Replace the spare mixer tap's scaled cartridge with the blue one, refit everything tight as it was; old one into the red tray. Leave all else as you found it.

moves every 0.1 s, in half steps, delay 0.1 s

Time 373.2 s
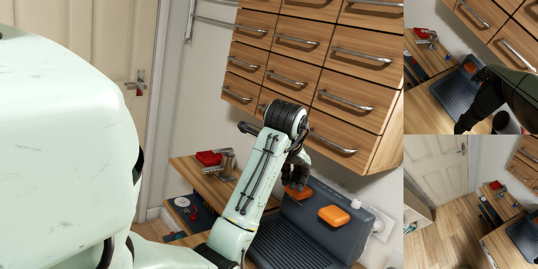C522 R567602426500600500565500576115t519487648i527625649m505626650r484626645e522615360

hold
B500500502
B500500506
B500500512
B500500519
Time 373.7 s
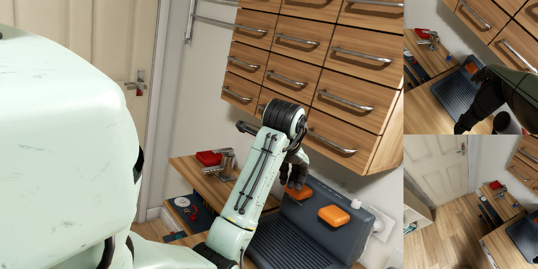C522 R564602428500600500564500577115t519487648i527625649m505626650r484626645e521615361

B500500525
R498500502 B500500531
B500500536
B500500541
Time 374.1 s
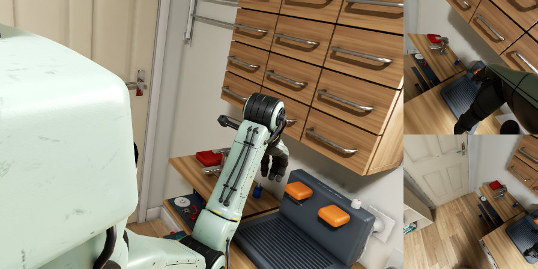C522 R550602437500600500556500583115t519487648i527625649m505626650r484626645e513615367

B500500546
R498500500 B500500550
B500500554
B500500558
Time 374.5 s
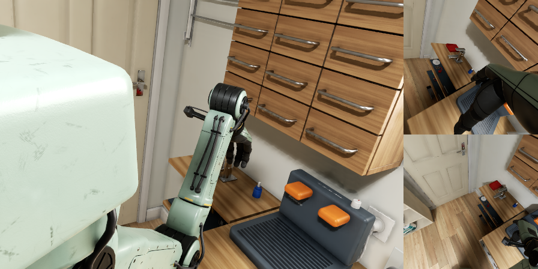C522 R529602447500600500545500589115t519487648i527625649m505626650r484626645e503615371

B500500561
B500500563
R498498500 B500500565
B500500567
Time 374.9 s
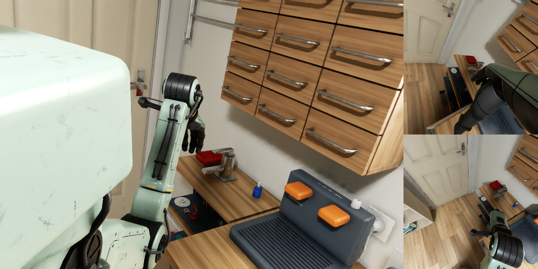C522 R496602456500600500527500596115t519487648i527625649m505626650r484626645e486615377

B500500568
R500500500 B500500568
B500500568
B500500568
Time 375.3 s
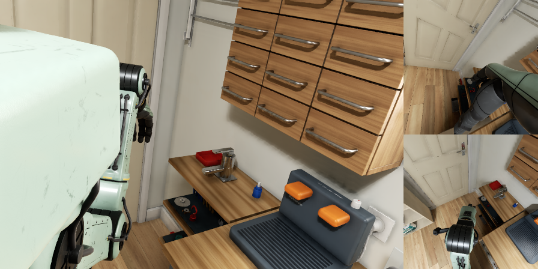C522 R454602459500600500504500600115t519487648i527625649m505626650r484626645e460615380

R500500500 B500500566
B500500564
B500500561
B500500558
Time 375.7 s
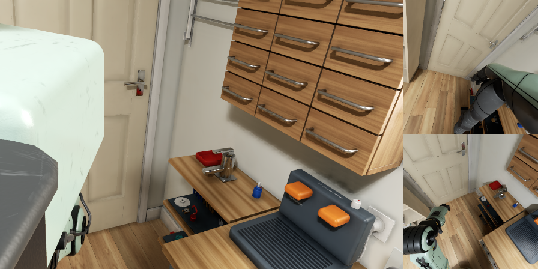C522 R418602454500600500484500599115t519487648i527625649m505626650r484626645e440615377

B500500555
B500500551
R502500500 B500500547
B500500542
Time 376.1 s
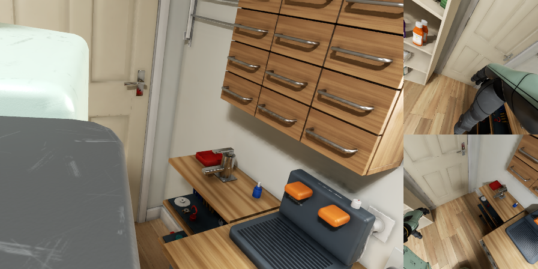C522 R391602444500600500468500595115t519487648i527625649m505626650r484626645e425615372

B500500537
B500500532
B500500526
R502500500 B500500520
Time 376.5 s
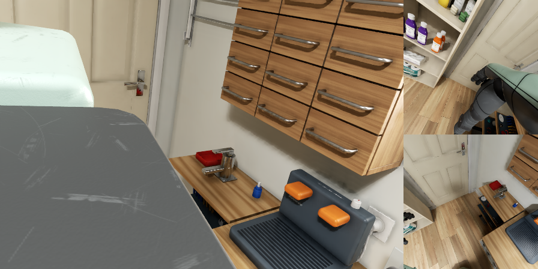C522 R377602437500600500460500592115t519487648i527625649m505626650r484626645e418615369

B500500514
R504500501 B500500508
B501500502
B506500498
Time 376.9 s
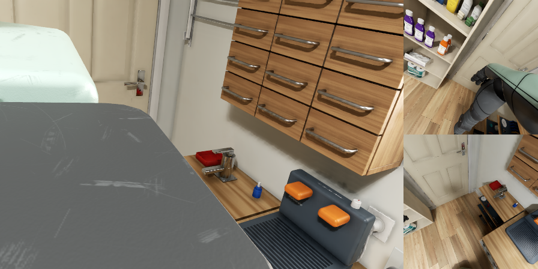C522 R371602434500600500456500590115t519487648i527625649m505626650r484626645e414615367

R500500502 B513500495
B520500492
B527500489
B535500487
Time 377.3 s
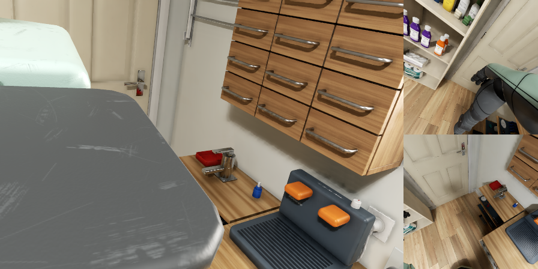C522 R371602443500600500458500591115t519487648i527625649m505626650r484626645e412615375

B541499485
B546499483
B551499483
B555499482
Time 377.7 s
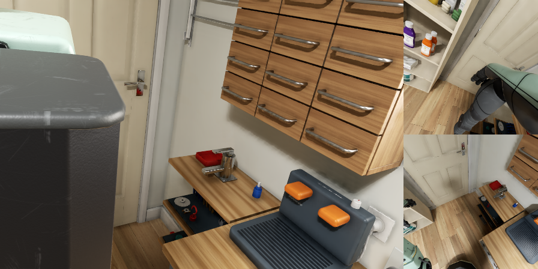C522 R371602463500600500462500593115t519487648i527625649m505626650r484626645e410615390

B558499479
B560499478
B562499478
B562499478
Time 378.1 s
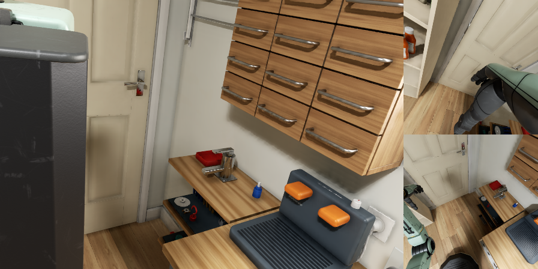C522 R372602492500600500468500595115t519487648i527625649m505626650r484626645e406615417

B562499478
B560499478
B558499479
B554499480
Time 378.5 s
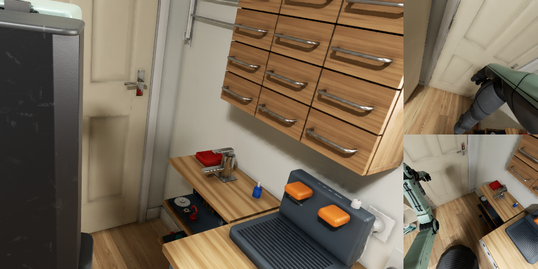C522 R376602526500600500476500597115t519487648i527625649m505626650r484626645e404615452

B550499482
B545499484
B540499487
B534499489
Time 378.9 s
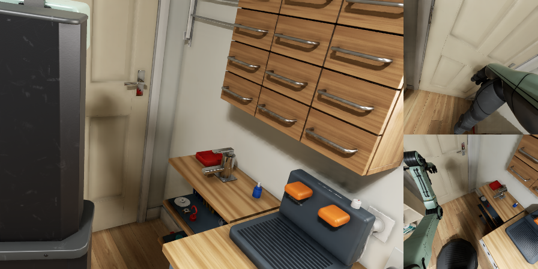C522 R380602547500600500480500598115t519487648i527625649m505626650r484626645e405615469

B527499491
B519500494
B512500497
R499496496
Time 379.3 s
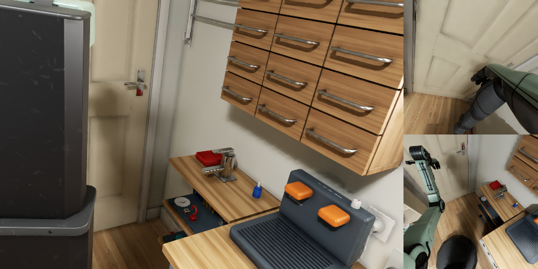C522 R383602559500600500483500598115t519487648i527625649m505626650r484626645e405615482

hold
hold
hold
hold
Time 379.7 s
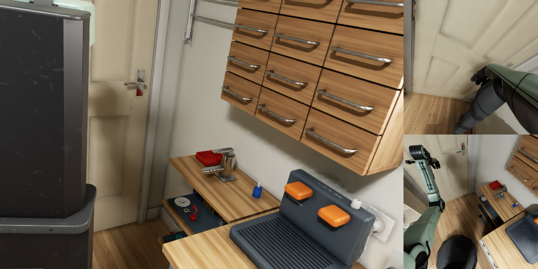C522 R383601559500600500483500599115t519487648i527625649m505626650r484626645e405615483

hold
Ri499500500m500492500r500498500
Ri496500500m500469494r500477500
Ri494500499m501440472r501439484
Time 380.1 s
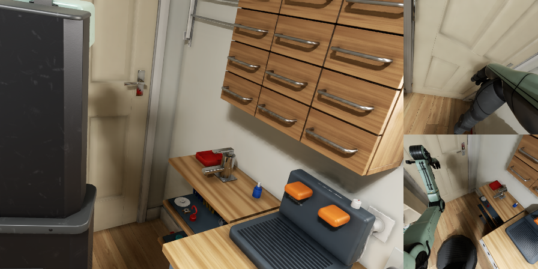C522 R383602559500600500483500599115t519487648i527625649m505621650r484625646e405615483

Ri494500499m502438447r502427449
Rm502461452r502450438
Rr502483452
Rm501497492r501498484
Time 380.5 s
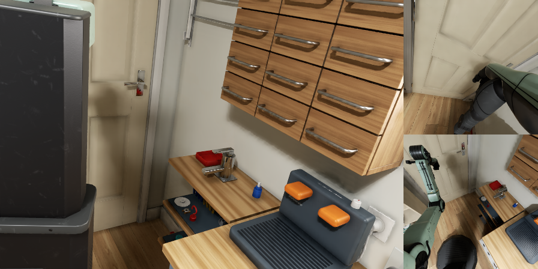C522 R383602559500600500483500599083t519487647i520625648m507554598r486548591e405615483

Rm501499494r501500494
hold
Rm500500496
hold
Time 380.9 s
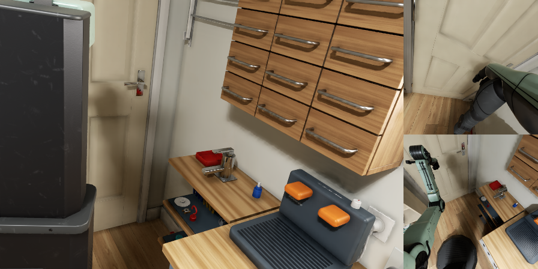C522 R383602559500600500483500599083t519487647i520625648m508552590r487548580e405615483

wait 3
R525508498501498496500t500502501i499491502
R551518495503496492500t500505501i499488502
R576526493506494489500t500508501i500486501
R592528491506494487500t500511501i500488500
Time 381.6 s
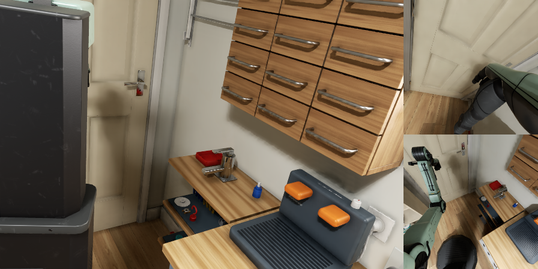C522 R388604559503600501481499598077t520488648i519617650m508552590r487549580e408617482

R598530490504494484500t500510501i500489500
R600528491504494484500t500507499i500494500
R600524493504494484500t500505498i500494500
R602524491506492485500t500507499i500495500
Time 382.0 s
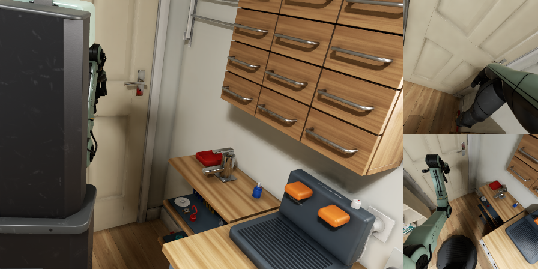C522 R410610557514599506476497597058t520501649i519603650m508552590r487549580e419624477

R602522491506492485500t500509500
R602520491505494482500t500506500
R602518493505494482500t500505500
R602518493506494485500t500501500i500498500
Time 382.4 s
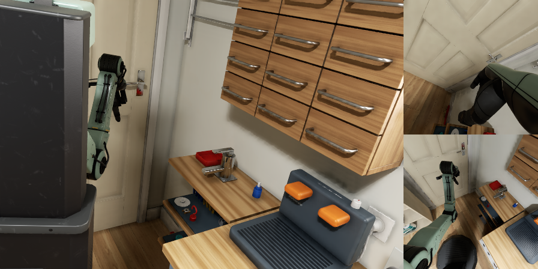C522 R436615556526596512470496595046t520510649i519599650m508552590r487549580e432630470

R602516491506494485500t500507500i501493500m500500498r500500498
R604514491506494485500t500502500i500501500m500501500r499500500
R604514493506494485500i500502500m500500501
R604512493507492483500m500500501r500500501
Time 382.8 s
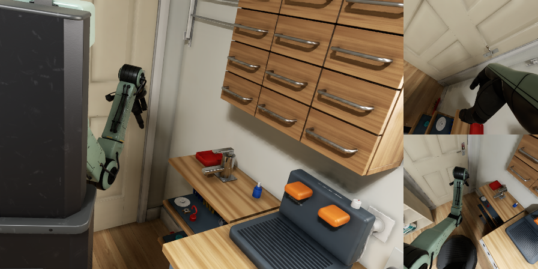C522 R457618554535592518465495594040t520514649i520594650m508553589r487549579e440632466

R604512491505492482500
R604510491504494484500
R604508493506494485500
R604508495507494483500
